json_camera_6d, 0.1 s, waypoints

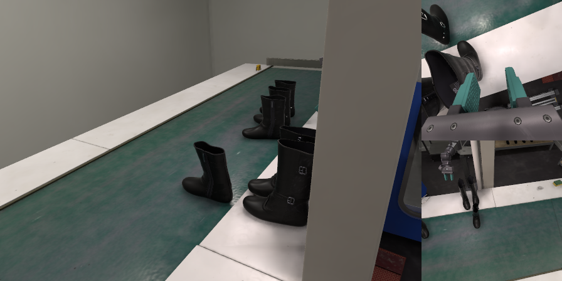R 341 -97 910, -38 59 71, 68 -34 65, 42. Base. Camera 596, -6 -91 -42
{"arm": {"position": [0.341, -0.097, 0.910], "rotation": [-0.620, -0.735, 0.274, 0.685, -0.337, 0.646], "gripper": 0.042}, "base": [0.000, 0.000, 0.000]}

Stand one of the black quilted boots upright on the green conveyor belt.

{"arm": {"position": [0.341, -0.097, 0.910], "rotation": [-0.620, -0.736, 0.273, 0.684, -0.335, 0.648], "gripper": 0.042}, "base": [0.009, -0.081, 0.177]}
